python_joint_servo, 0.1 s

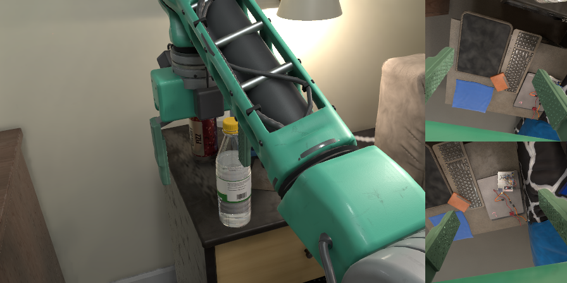R joints -24 -28 92 54 106 164 130, 399 -60 945, 0 0 -100, 0 -100 0, 104. L joints 8 14 32 73 109 161 101, 533 311 890, 4 0 -100, 0 -100 0, 104. Torso joints 400. Camera 75 431 1188, 84 -24 -49, -31 -95 -6
right.servo_j([-0.414, -0.488, 1.613, 0.935, 1.848, 2.859, 2.262])
right.gripper.move(0.104)
left.servo_j([0.143, 0.247, 0.562, 1.273, 1.909, 2.801, 1.762])
left.gripper.move(0.104)
torso.move(0.400)

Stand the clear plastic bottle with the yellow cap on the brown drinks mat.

right.servo_j([-0.414, -0.489, 1.614, 0.935, 1.848, 2.859, 2.262])
left.servo_j([0.098, 0.271, 0.467, 1.389, 2.142, 2.540, 2.026])
